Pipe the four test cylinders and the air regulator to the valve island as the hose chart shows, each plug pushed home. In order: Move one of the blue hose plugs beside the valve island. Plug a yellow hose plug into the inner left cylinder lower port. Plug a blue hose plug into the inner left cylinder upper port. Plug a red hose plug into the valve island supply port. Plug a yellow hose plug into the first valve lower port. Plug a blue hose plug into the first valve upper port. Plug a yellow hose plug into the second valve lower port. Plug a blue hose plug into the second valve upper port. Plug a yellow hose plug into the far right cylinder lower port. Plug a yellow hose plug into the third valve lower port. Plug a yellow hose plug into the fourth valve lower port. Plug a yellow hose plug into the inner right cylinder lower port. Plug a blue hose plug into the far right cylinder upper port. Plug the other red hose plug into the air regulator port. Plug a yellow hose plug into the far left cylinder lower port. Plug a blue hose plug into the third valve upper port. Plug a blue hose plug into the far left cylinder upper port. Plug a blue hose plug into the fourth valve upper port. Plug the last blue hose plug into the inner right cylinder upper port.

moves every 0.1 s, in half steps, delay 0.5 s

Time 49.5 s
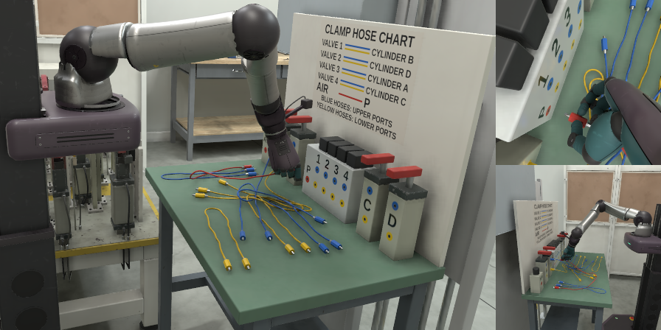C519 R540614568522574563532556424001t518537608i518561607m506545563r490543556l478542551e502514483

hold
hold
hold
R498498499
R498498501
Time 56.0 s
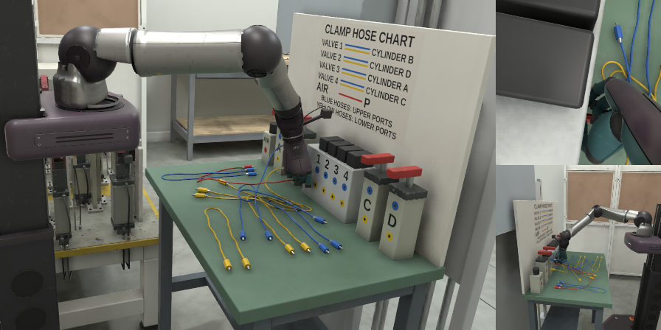C519 R550619575523578558514556419000t513542604i517565610m506545563r490543556l478542551e505523495

hold
R495492495
hold
hold
hold
R499494498t504512492i503482490
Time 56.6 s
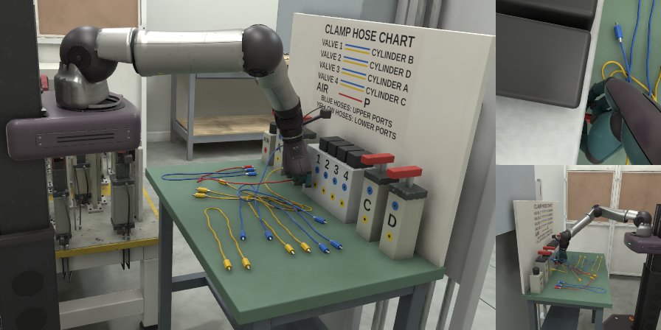C519 R550619575524578558514557419000t514542604i518564610m506545563r490543556l478542551e505522495

R501494498t500500499i500499500
Rt500498500i500502500
R500496500501500498500t500496500i500505500
R497502497502496494500t501489501i500506498m500499503r500499502l500499501
R491508493503492490500t502490501i500504498m500499507r500497503l501497503
R486510490504488487500t503490501i500498498m500498507r500498506l501498505
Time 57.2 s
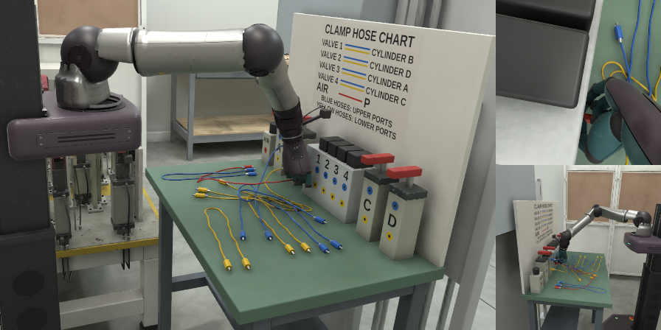C519 R550619575524577559515557419000t514541605i517564610m506545563r490543556l478542551e505522494

R482510489506484485500t503492501i500496499m500500506r500499504
R481512486507484483500t501497501m500500505l500500502
R482510489506486485500t500500501i500498500r500500502l500500503
R488506490505490489500t500502500
R493502496r500500502l500500503
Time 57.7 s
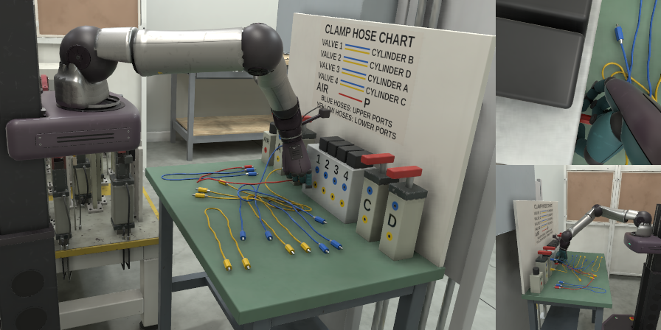C519 R550619574525576560519557420010t515532606i517570609m506544568r490541558l478540553e505521493

Rr500500502
Rr500500502
Rr500500502
Rl501500501
Rt500504500i501494500m500500501
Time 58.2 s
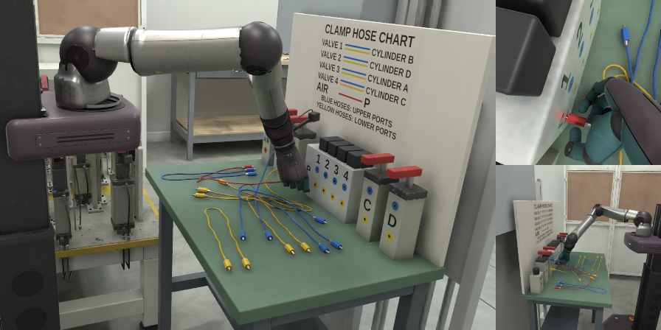C519 R547621573526571565532557424012t517528607i517566608m506543574r490541563l478539558e504521489

hold
Rt500504500i501494499
Ri500494499
Rt500497500i500495500
Rt500498500i500499500
Rt501509495i502491494m500500498r500500499l500500499
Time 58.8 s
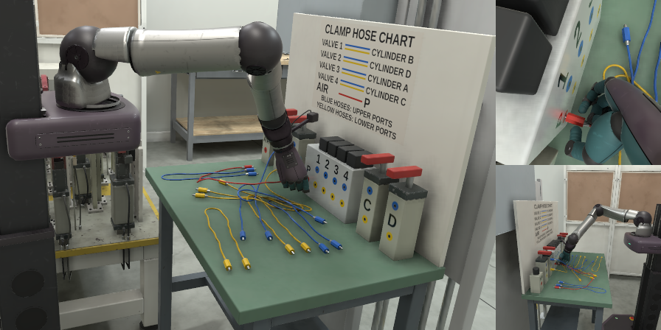C519 R547621573526571566532558425010t517529606i517565608m506543574r490540566l479539560e504521489

Rt503521489i504483487m500500497r500500497l500500497
Rt504526484i506477482m500500497
Rm500500497r500500497l501500497
Rt504526483i506475481m500500497r500500497l501501498
R500498500m500500497l501501498
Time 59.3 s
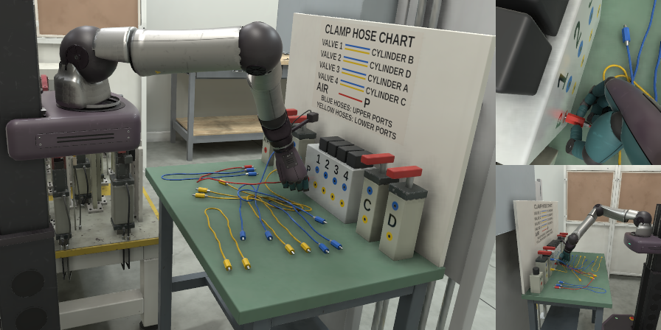C519 R547621572526571566532558425005t517530607i518558608m506543574r490541566l479539560e504521488

R504500501m500500497r500500497l500500498
R506500502
Ri506474479m500500497r500500497l500500498
R506498502
Rm500500497r499501498l500501498
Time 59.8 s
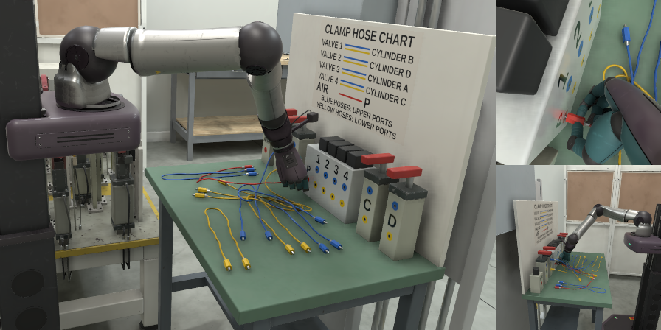C519 R547621573526571566532558425001t517535606i518557608m506543570r490540562l479540556e504521489

hold
hold
Rm500501499r500501499l500501499
R504498501499502502500
R505496504496508507500
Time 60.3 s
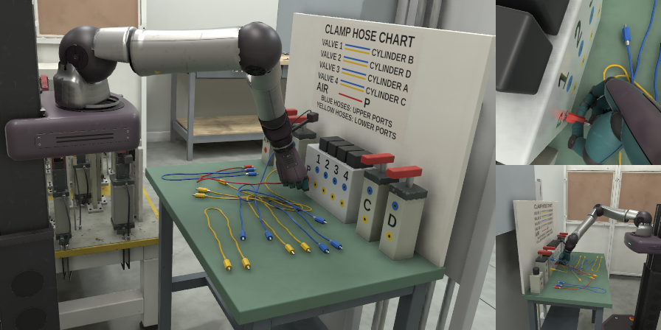C519 R547621573526571566532558425000t517535606i518558608m506543565r491540558l479540553e504521489

R507496506494516515500m500501499r500502499
R510494507494514513500
R514494508
R519494507499504504500
R522494510
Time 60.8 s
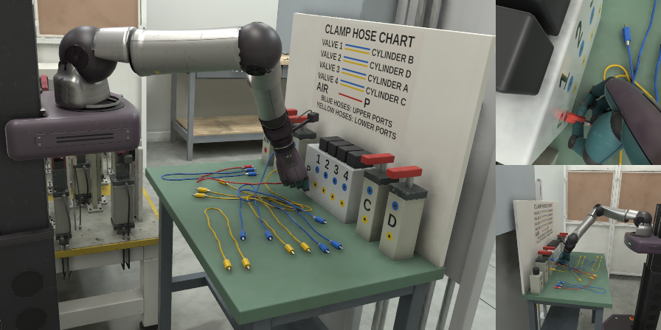C519 R547621573526571565531558424000t517536606i518558608m506544563r490542556l478542551e504521489

R528494512
R531494515
hold
hold
hold
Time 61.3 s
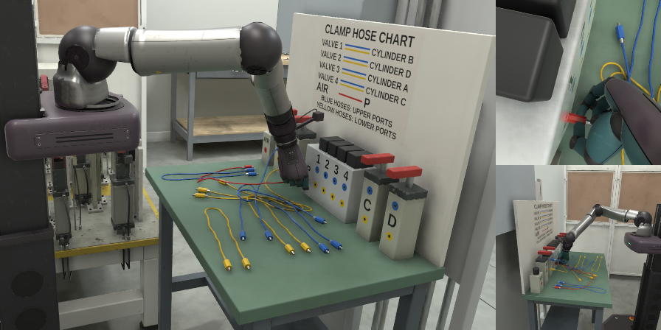C519 R548621573526575561522557421001t515536605i518558608m506545562r490543556l478542551e505521492

hold
R511494505t505512493i503484491
R504494501t501500500i500499500
R502494501t500498500i500502500
Rt500496500i499504500
R493494496t501492501i499507499m500499503r500499502l500499501
R489488489t503493502m500499506r500496504l501497503
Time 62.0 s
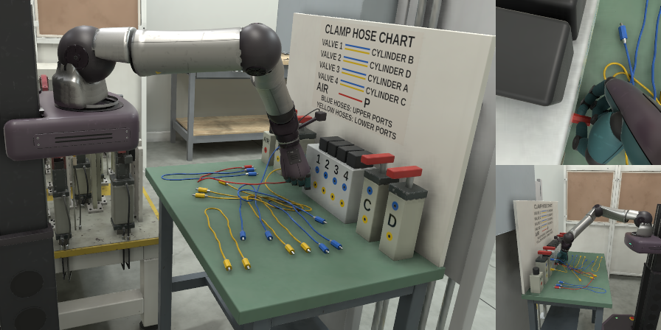C519 R549621574526575561522557421000t512537604i518559608m506545562r490543556l478542551e505522493

R478472475t504496501r500499505l501498505
R467454464496498499500t503499501i500500499m500500506r500499503e489462464
R455432459489490495500t502500500i500499500m500500506r500501505l500500502
R447420460478482488500l500500502
R440416469466468480500t501500500m500500503
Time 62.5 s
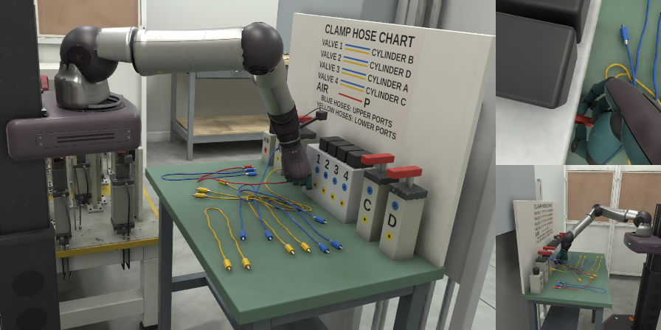C519 R550620574526575561522557421007t512532605i518563608m506545563r490543556l478541551e505521493

R435422480454456471500r500500502l500500502
R431438495449442461500l500500502e479418554
R425454508448432454500r500499501e482434566
R422472518459422453500r500499501
R422484526472414459500
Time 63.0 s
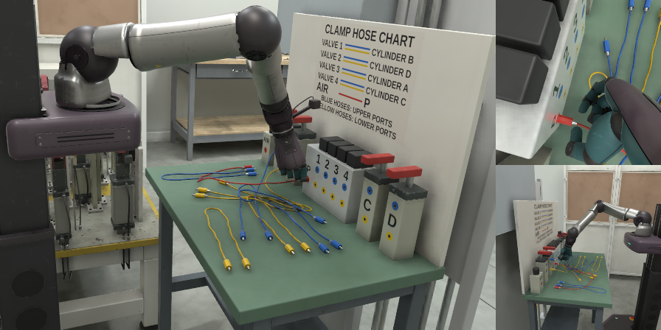C519 R542609567525578558529551419012t517528606i517566608m506544573r490541564l479539557e501507487

R422498528485406471500
R421508530494402484500e492486471
R421518530498398493500e494498446
R424526529500396500500e497510435
R425534529501394502500e500524432
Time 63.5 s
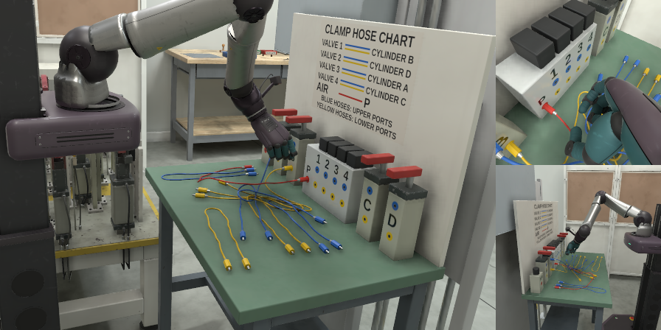C519 R530599566527587542567514428011t517528606i517566608m506544574r490541566l478539559e498495496

R430542528501394502500e506538433
R432548527502396501500e511554439
R435552525502398501500e515568446
R435560525500408500500e520582464
R437566524500422500500e523590475
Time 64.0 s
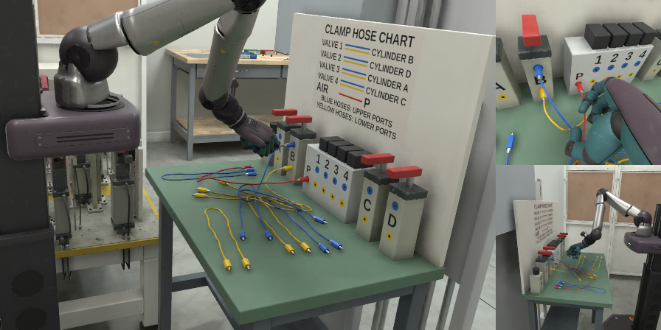C519 R514601573507587549599500487011t517528606i517566608m506544574r490540566l478539559e496492492

R447570520502444501500e524592490
R461568514502464501500e520582502
R477556508e515564500
R489540503500492500500
R496522501
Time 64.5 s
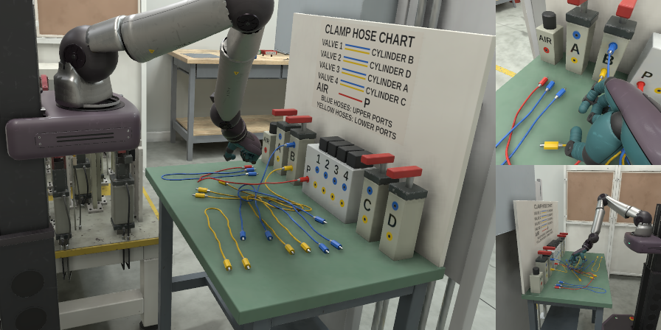C519 R499610579472587541583500555011t517528606i517566608m506544574r490540566l478539559e498502482

hold
hold
hold
hold
R498504501
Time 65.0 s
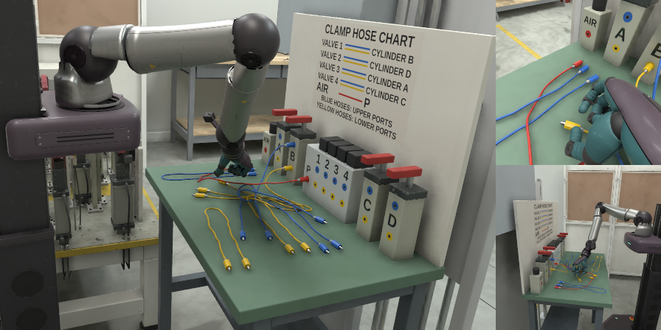C519 R491624582462587533566500575011t517528606i517566608m506544574r490540566l478539559e502518481

R496508505
R495518509502500501500
R495526511
R495532509
R496532505
R498526501
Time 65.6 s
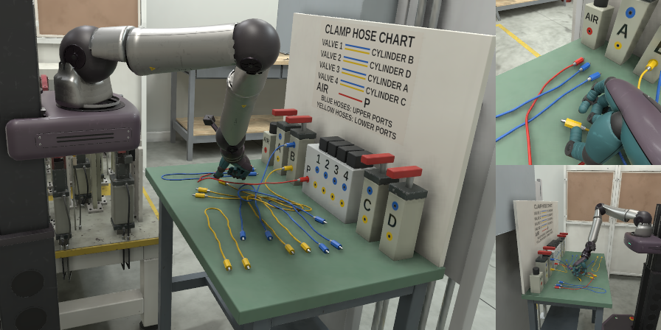C519 R491625582462587533566500575011t517528606i517566608m506544574r490540566l478539559e502519481

R498516499
R498508499
hold
hold
hold
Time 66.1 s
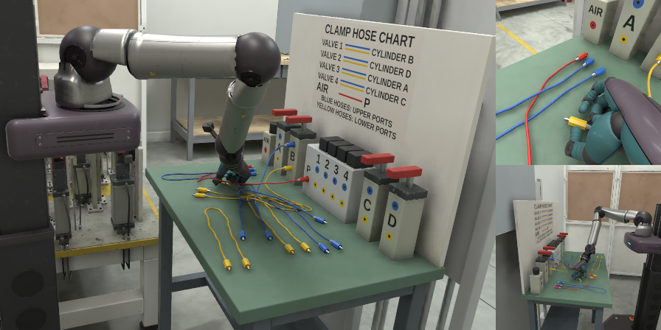C519 R490630584462586533566500575011t517528606i517566608m506544574r490540566l478539559e503525482

Rt500503500i500496500
Rt501505500i501495500
Rt500504500i500495500
Rt500503500i501495500
Ri501495500
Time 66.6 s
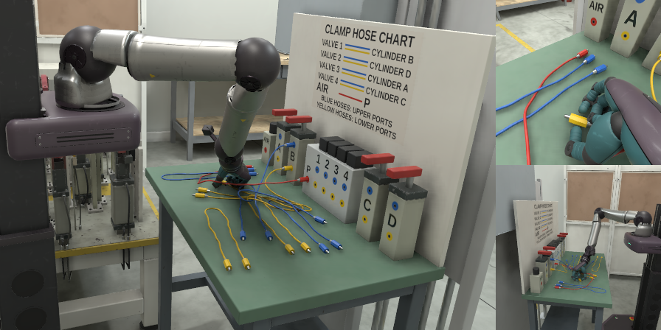C519 R490632584462586533566500575011t517528606i517566608m506544574r490540566l478539559e504527482

Rt500502500i501495500
Rt501506497i501492496r500500499
Rt502518490i503482488m500500497r500500497l501501498
Rt504527482i506475480
R499494498t504527481i506475480m500500497r500500497l501501497
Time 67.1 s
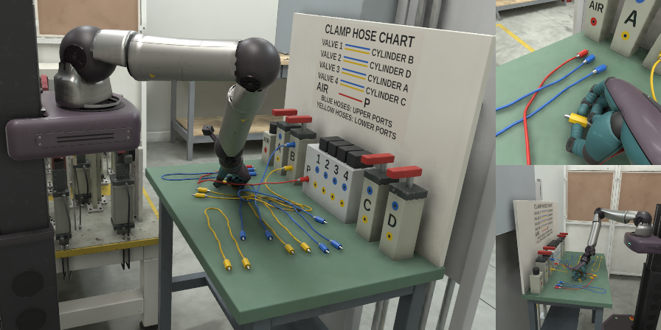C519 R490632584462586533566500575004t517533606i518560608m506544574r490540566l478539559e504527482

R499488498499502502500m500500497r500500497
R499472498499508502500t504526482m500500497l500500498
R501456498500518500500t503522485i505477484m500500497r500500497l500500498
R508438494500536500500t502518488i504481487m500500497l500500498
R516426486500552500500t502514492i503484491m500500497r500500497l500501498
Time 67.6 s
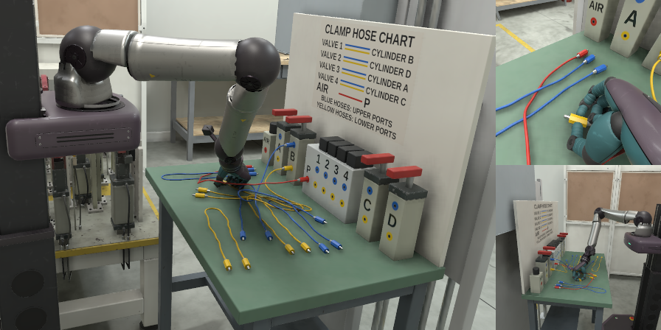C519 R490632584462586533566500575001t517535606i519557608m507544571r490540563l479540557e504527482

R530424475500568500500t502513492i503485491m500500497l500501498
R543428466500578500500t502516491i503483490m500500497r499501497l500501498e487436503
R554436457500584500500t503519488i504481487l500501498e488446507
R559444452498586499500t503522486i505479485m500501498e491458510
R564452447498588499500t503524483i505477482r500502499
